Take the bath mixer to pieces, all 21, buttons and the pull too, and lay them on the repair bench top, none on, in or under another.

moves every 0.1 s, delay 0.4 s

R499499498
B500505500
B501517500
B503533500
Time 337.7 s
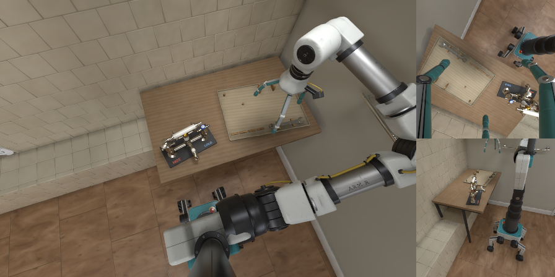C569 R567663344500600500405500470175t500404700i583548700m417548700e628609282

B504548500
B504557501
B504558501
R497497498 B504552501
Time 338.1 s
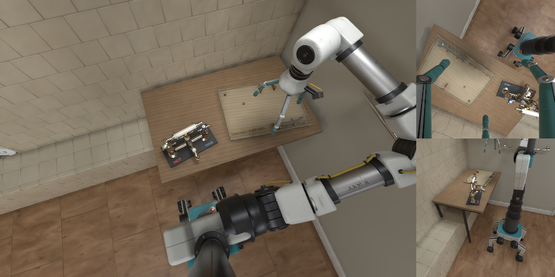C570 R565664343499600499405499470175t500404700i583548700m417548700e626609282

B503540500
B502523500
hold
hold
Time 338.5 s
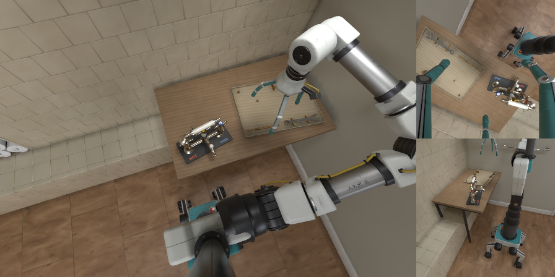C569 R565662343501600500405501469175t500404700i583548700m417548700e628607283

hold
hold
hold
hold
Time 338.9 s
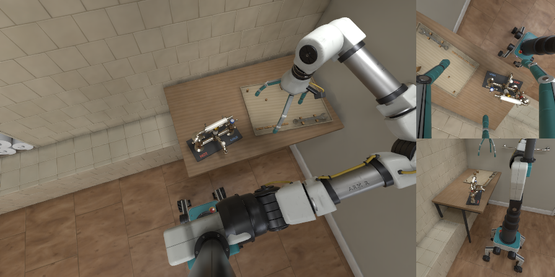C569 R570663345500600500405500469175t500404700i583548700m417548700e633611284

hold
hold
hold
hold
